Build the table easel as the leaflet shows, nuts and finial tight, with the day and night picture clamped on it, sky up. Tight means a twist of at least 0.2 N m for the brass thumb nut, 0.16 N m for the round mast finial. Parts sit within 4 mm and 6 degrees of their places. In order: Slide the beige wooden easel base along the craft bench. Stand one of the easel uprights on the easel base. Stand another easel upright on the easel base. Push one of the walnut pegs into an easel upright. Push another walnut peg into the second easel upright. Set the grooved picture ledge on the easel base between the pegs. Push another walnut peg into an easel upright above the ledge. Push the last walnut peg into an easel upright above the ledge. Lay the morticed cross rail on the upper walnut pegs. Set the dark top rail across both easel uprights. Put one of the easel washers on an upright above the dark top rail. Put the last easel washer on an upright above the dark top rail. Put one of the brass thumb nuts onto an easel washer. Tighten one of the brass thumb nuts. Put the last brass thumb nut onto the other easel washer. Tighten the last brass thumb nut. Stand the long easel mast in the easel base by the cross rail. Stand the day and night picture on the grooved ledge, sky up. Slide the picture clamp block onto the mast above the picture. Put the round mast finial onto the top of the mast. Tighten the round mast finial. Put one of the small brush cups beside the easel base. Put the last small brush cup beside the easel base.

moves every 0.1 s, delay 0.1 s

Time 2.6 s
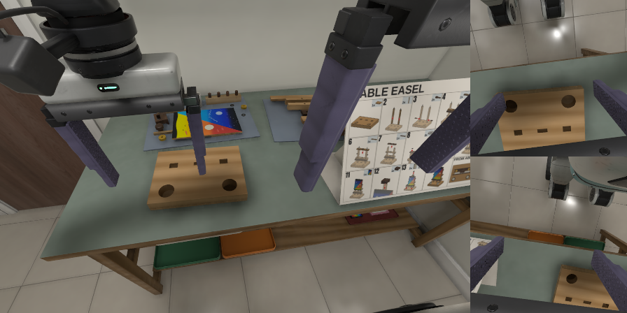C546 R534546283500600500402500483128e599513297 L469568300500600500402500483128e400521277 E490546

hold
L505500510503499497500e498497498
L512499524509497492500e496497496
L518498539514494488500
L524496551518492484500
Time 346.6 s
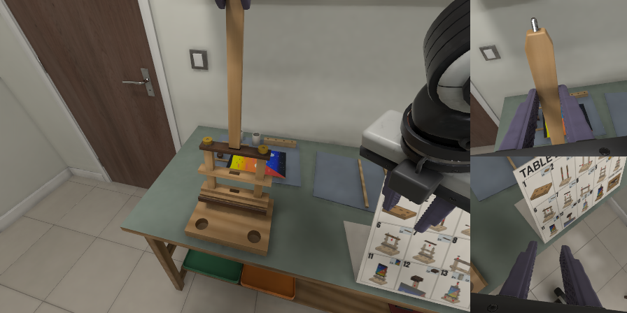C540 R567572295542589517549493413034e598488244 L499507351521547586597501476029e414498297 E515540

L499504499
hold
L498505500
L498504501
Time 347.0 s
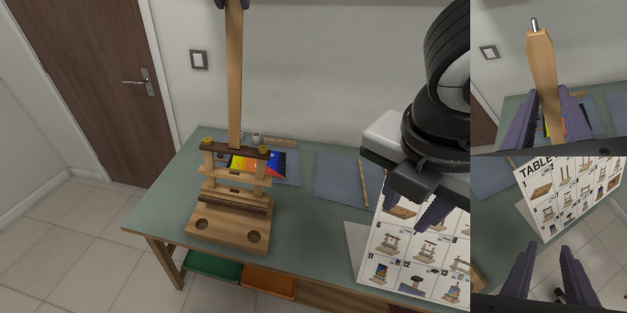C540 R567572295541589517549493413034e598488244 L499507351521547585597500476029e413498297 E515540

L499504502
L499505502
L499505502
L499505503
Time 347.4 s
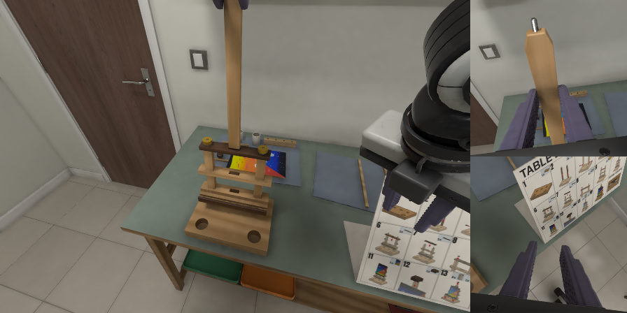C540 R567572295541589517549493413034e598488244 L499507351521548585597500476029e413498297 E515540

hold
L500504503
L500504504
hold
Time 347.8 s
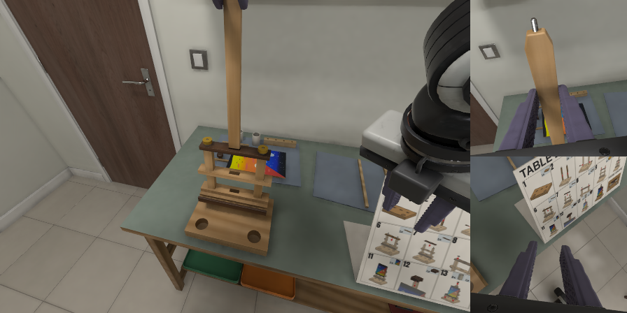C540 R567572295541589517549493413034e598488244 L498507352521548585597500476029e413498297 E515540

L500505502
L501505502
L502504502
hold
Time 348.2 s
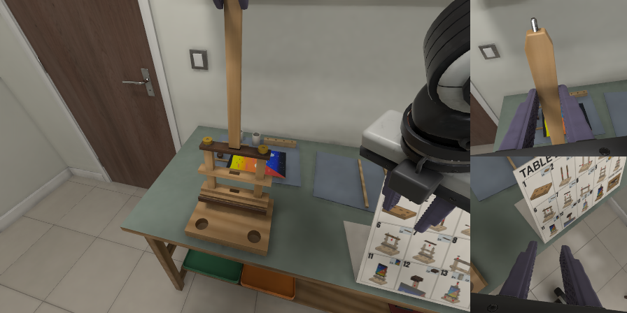C540 R567572295542589517549493413034e598488244 L499507352521548585597500476029e413498297 E515540

L501504502
L502504501
hold
L502504500
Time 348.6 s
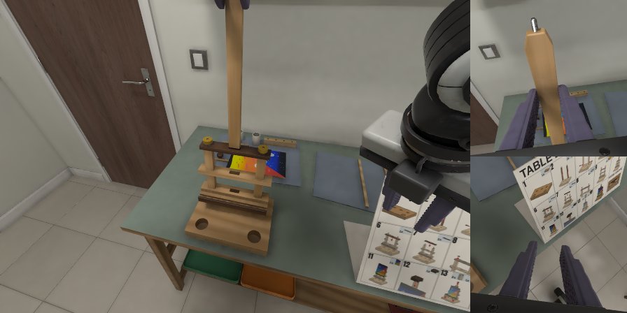C540 R567572295542589517549493413034e598488244 L499507352521548585597501476029e414498297 E515540

hold
L502504499
L502504499
L502504498
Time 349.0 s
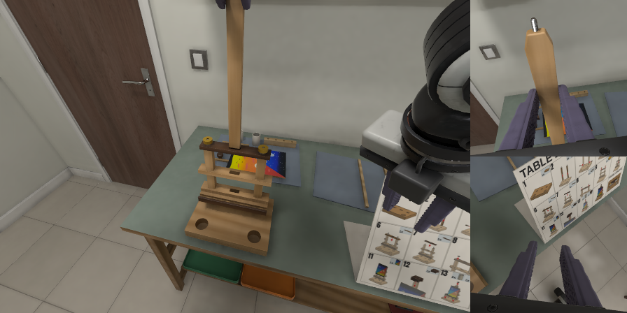C540 R567572295542589517549493413034e598488244 L500507352521548585597501476029e414498297 E515540

L501505499
L500504499
hold
L500504499
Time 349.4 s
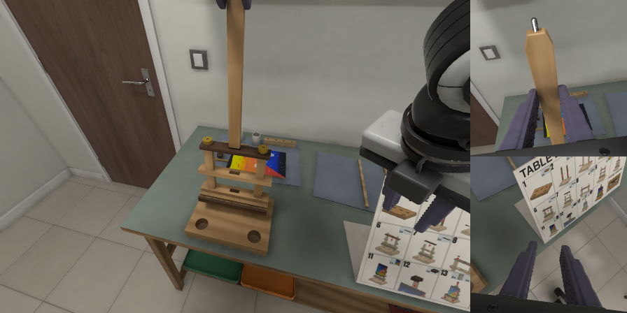C540 R567572295542589517549493413034e598488244 L500507351521548586597501476029e414498297 E515540

L500505499
L499505500
L499504500
L499504500
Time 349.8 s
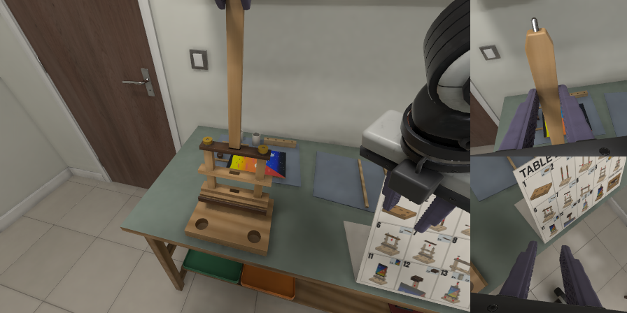C540 R567572295541589517549493413034e598488244 L499507351521547586597501476029e414498297 E515540

L499505500
L499505501
L498504501
hold
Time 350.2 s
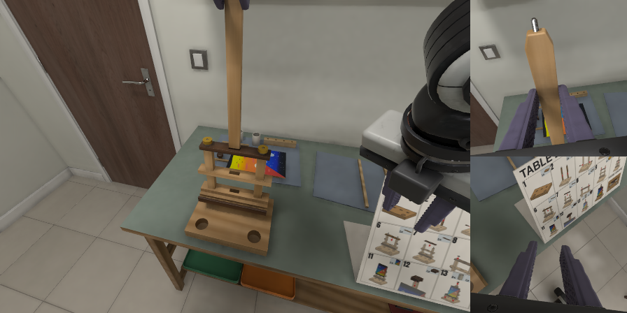C540 R567572295541589517549493413034e598488244 L499507350521547585597500476029e413498297 E515540

L498505502
hold
L499505502
L499505503
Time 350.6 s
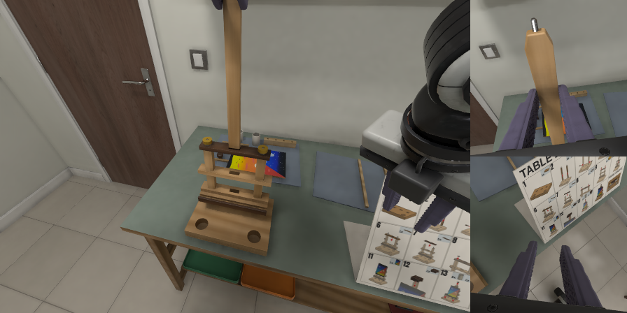C540 R567572295541589517549493413034e598488244 L498507351521548585597500476029e412498297 E515540

hold
L499505503
L499504504
hold
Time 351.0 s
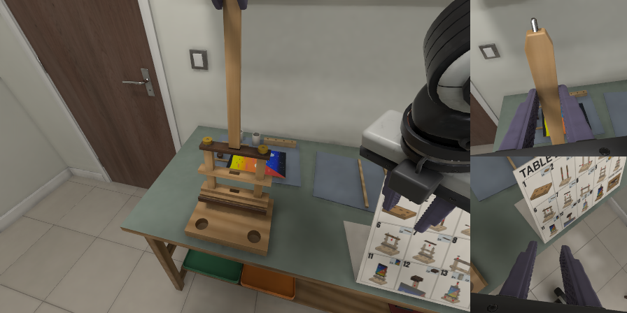C540 R567572295541589517549493413034e598488244 L498507351522548585597500476029e412499297 E515540

L499505503
hold
L500505503
L501505503
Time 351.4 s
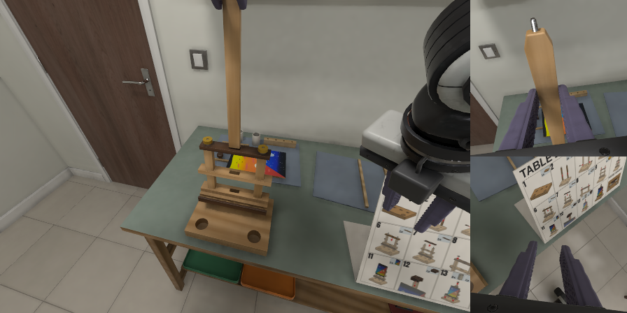C540 R567572295541589517549493413034e598488244 L498507352522548585597499476029e412499297 E515540

L501504503
L501505503
L501504503
hold
